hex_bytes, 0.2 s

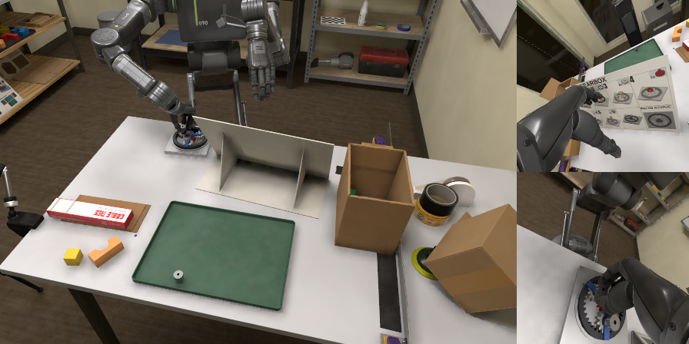R -274 810 1134, -1 100 0, 40 1 92, 15, tips 16 32 124, 20 63 125, 4 63 125, -13 59 122, -27 61 110. L 1 566 1010, 0 100 0, -17 0 98, 96, tips 15 12 123, 21 -106 124, 4 -106 125, -13 -107 122, -28 -104 102. Base. Camera 871, 1 67 74, 100 -2 0

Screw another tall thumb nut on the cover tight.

8008008007FD80482EFFE800800800800800800800800800800800800800800800800800800800800800000800800800800800800800800800800800800800800800800800800
